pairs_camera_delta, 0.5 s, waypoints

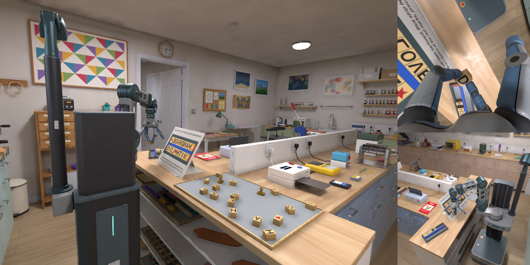R -347 56 1421, -3 99 12, -76 -10 64, 21, tips 0 -20 158, 113 0 146, 0 20 157, -114 0 146. Base. Camera 417, 3 -99 -13

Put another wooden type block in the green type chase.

position x=+6 y=+43 z=+127 rotation rx=+0.3 ry=+13.1 rz=+1.6 grip=-15 thumb thumb_x=+0 thumb_y=+2 thumb_z=-1 index index_x=+0 index_y=+0 index_z=+0 middle middle_x=+0 middle_y=-4 middle_z=-2 ring ring_x=-1 ring_y=+0 ring_z=-1 | base forward=+0 left=+0 turn_left=+0.0
